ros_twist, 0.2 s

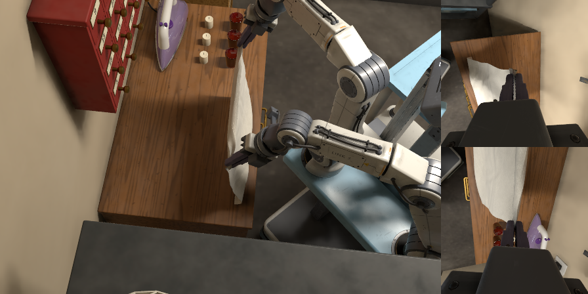R 320 -538 336, 24 -24 -94, 66 -66 34, 3. L 579 -274 334, 36 -36 -86, 61 -61 51, 3. Camera 926 70 1440, -29 -32 -90, -78 63 2

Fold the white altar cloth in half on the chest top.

right_twist: {linear: {x: 0.063, y: -0.065, z: -0.059}, angular: {x: -0.01, y: -0.05, z: 0.00}}
right_gripper: {position: 0.000}
left_twist: {linear: {x: 0.063, y: -0.064, z: -0.057}, angular: {x: -0.07, y: -0.08, z: 0.00}}
left_gripper: {position: 0.000}
